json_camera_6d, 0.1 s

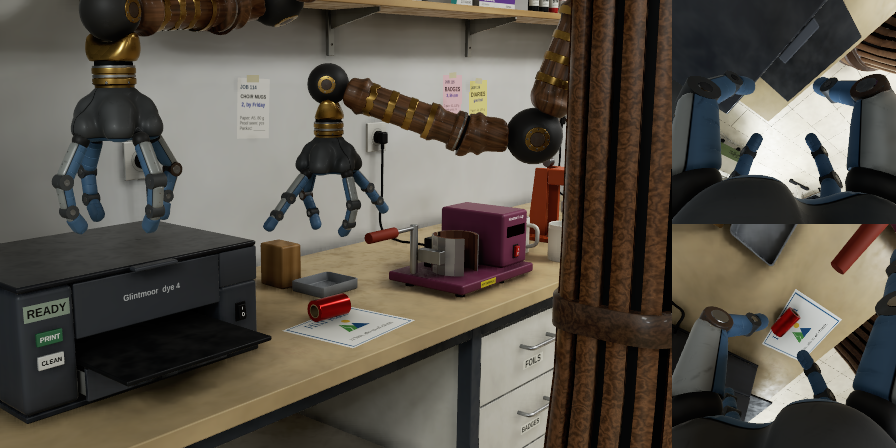R -13 1 1678, 1 98 19, 62 15 -77, 67, tips 0 -43 178, 146 0 157, 0 44 179, -146 0 157. L -305 -14 1178, 1 98 18, 68 -14 72, 113, tips 0 66 179, 66 0 179, 0 -66 179, -66 0 179. Camera 494, -1 -98 -18
{"right": {"position": [-0.013, 0.001, 1.678], "rotation": [0.783, -0.126, 0.609, 0.622, 0.147, -0.769], "gripper": 0.067, "thumb": [0.000, -0.043, 0.178], "index": [0.146, 0.000, 0.157], "middle": [0.000, 0.044, 0.179], "ring": [-0.146, 0.000, 0.157]}, "left": {"position": [-0.305, -0.014, 1.178], "rotation": [-0.731, -0.119, 0.672, 0.683, -0.141, 0.717], "gripper": 0.113, "thumb": [0.000, 0.066, 0.179], "index": [0.066, 0.000, 0.179], "middle": [0.000, -0.066, 0.179], "ring": [-0.066, 0.000, 0.179]}}

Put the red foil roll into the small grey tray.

{"right": {"position": [-0.013, 0.033, 1.652], "rotation": [0.777, -0.120, 0.618, 0.629, 0.143, -0.764], "gripper": 0.068, "thumb": [0.000, -0.044, 0.178], "index": [0.145, 0.000, 0.158], "middle": [0.000, 0.045, 0.180], "ring": [-0.146, 0.000, 0.158]}, "left": {"position": [-0.305, -0.014, 1.178], "rotation": [-0.731, -0.120, 0.672, 0.683, -0.140, 0.717], "gripper": 0.113, "thumb": [0.000, 0.066, 0.179], "index": [0.066, 0.000, 0.179], "middle": [0.000, -0.066, 0.179], "ring": [-0.066, 0.000, 0.179]}}
